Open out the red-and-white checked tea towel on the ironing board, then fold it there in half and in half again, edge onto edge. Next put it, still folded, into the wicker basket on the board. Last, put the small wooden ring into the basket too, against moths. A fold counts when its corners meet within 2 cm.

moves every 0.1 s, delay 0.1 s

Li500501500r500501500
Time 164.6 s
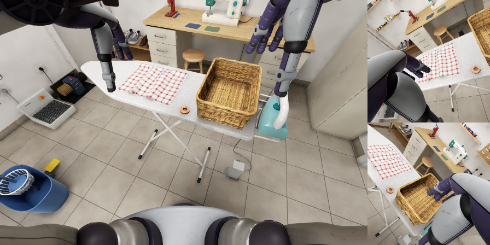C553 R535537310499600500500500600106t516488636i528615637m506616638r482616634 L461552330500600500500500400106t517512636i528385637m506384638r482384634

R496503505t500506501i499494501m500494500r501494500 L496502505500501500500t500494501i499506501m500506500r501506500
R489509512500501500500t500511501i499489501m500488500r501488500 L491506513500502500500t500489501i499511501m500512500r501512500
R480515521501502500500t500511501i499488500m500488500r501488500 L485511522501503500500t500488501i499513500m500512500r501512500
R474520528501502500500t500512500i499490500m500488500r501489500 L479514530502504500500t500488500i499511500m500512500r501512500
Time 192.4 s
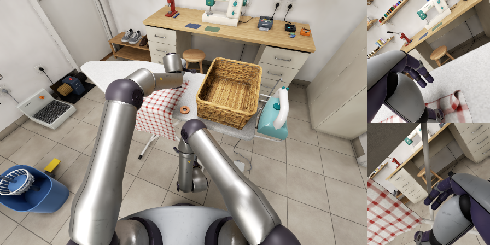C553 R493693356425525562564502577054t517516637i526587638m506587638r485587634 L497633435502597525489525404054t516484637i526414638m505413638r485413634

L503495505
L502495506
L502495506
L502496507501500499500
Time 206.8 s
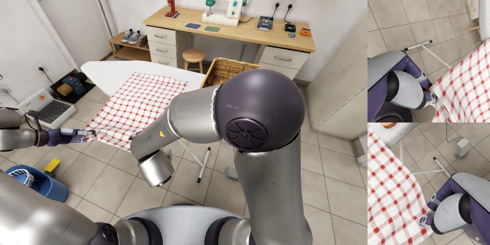C553 R463639318429559539570566528000t518544637i523556638m505555639r488553634 L394640342593531522537419454000t517455637i523443639m506447638r488448634

R499489498 L499488497495498499500
R500496500498500501500
hold
hold
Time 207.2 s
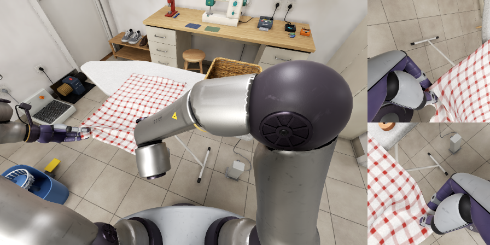C553 R463635317428559537569569523000t518544637i523556638m506555639r488553634 L393635341592531522538416461000t517455637i523443639m505447638r488448634

hold
hold
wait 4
R500499501 L500498501499500500500
R501489503501503501500 L501488504498498498500
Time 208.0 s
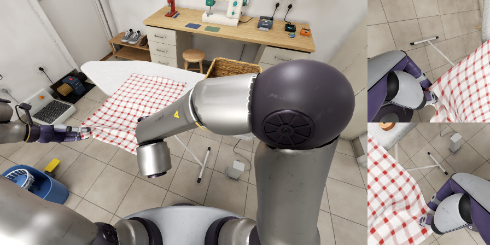C553 R463635318428559537569569523000t518544637i523556638m506555639r488553634 L393635341592531522538416461000t517455637i523443639m506447638r488448634

R503477507502505502500 L503477509497496496500
R504465511503508504500 L505464513496494495500
R504456515503510505500 L506456516494493493500
R504450516503511506500 L506450518494492493500
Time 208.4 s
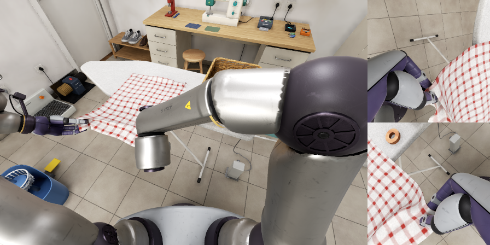C553 R464621322430554547567572518000t518544637i523556638m505555639r488553634 L395621347592526528534411469000t517455637i523443639m506447638r488448634

R504450517502511507500 L506450519494492493500
R504450516501511507500 L506449519494492494500
R504450517501511508500 L506449519494492494500
R505450517500511509500 L506448519494492494500
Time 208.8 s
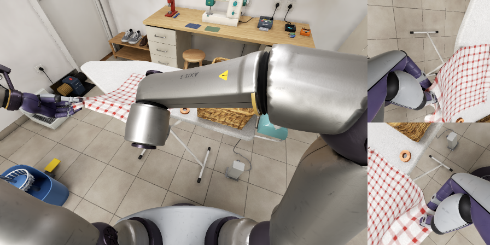C553 R466598330434546559562578509000t518544637i523556638m506555639r488553634 L398599356591521537529406482000t517455637i523443639m506447638r488448634

R505450517499511509500 L506449519494491494500
R505450516500509509500 L506450517496490495500
R505449515501508509500 L505449515499489495500
R505448514503507509500 L505447513503488495500
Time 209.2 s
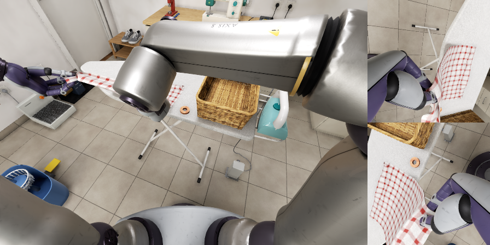C553 R468576337437537568552586501000t517544637i523556638m506555639r488553634 L401576364586517548524403491000t517455637i523443639m505447638r488448634

R505448512505506509500 L505447512506487495500
R506448511507505509500 L505447510507486495500
R505448511507505508500 L504448510508486494500
R505448511506506508500 L504448510508487492500
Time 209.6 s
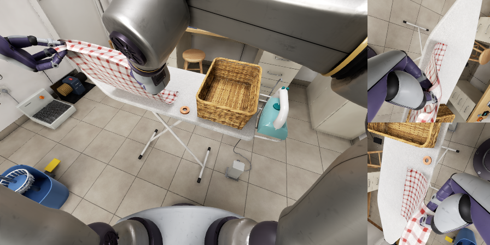C553 R470553343438524575540591504000t517544637i523556638m505555639r488553634 L403553369576506565519403487000t517455637i523443639m505447638r488448634

R505448511506506509500 L504448511508488491500
R506447512507506510500 L504448512509489490500
R505447512507506510500 L504448512509489489500
R505447512506506511500 L503448512509490487500
